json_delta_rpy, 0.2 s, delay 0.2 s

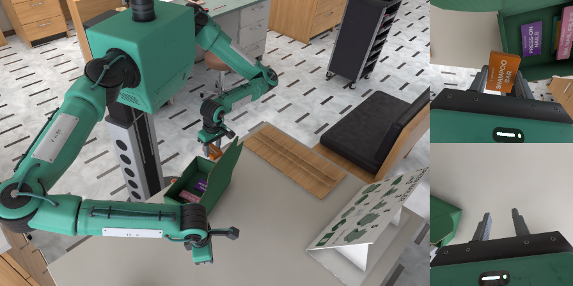R 514 -417 173, 9 17 -98, 56 -83 -9, 40. L 305 -2 126, -1 0 -100, -38 -92 0, 49. Base. Camera 723 -774 1014, -34 64 -69, 88 47 1

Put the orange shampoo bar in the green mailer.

{"left": {"position": {"x": 8.9, "y": -35.6, "z": -5.6}, "rotation": {"roll": 0.0, "pitch": -0.1, "yaw": 7.8}, "grip": 0.36}}
